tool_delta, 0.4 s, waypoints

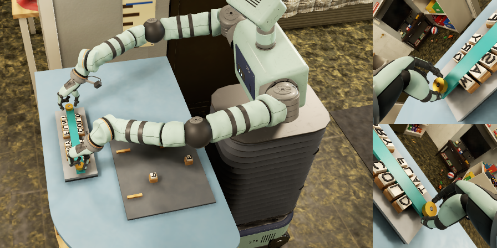R -346 1252 1264, -1 100 -1, -88 -1 -48, 22, tips 13 15 104, 13 63 105, 6 36 63. L -263 1251 985, 0 100 0, 98 0 22, 8, tips 1 -25 104, 24 -54 105, 5 -37 59. Base. Camera 1308, 5 72 69, 100 -8 0

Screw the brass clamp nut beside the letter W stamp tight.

R500500500500500500501t500500500i500500500m500500499 L500500500500500500501t494501500i505499500m500500500 B500500500
